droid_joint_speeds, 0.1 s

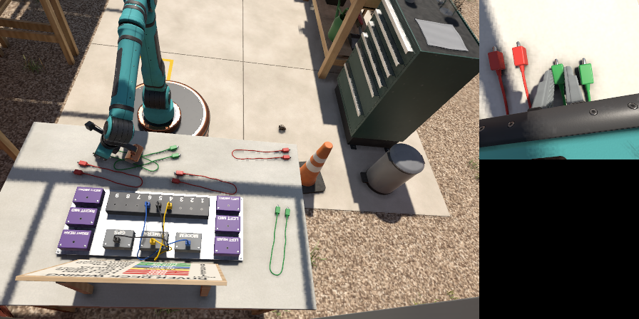R joints -8 -2 116 -33 73 -71, 604 -44 856, 1 -53 -85, -100 -2 0, 17. Camera 1151 457 1889, -53 4 -85, -15 98 14

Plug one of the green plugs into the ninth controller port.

[-0.01, 0.01, 0.00, 0.00, 0.01, 0.01, 1.00]
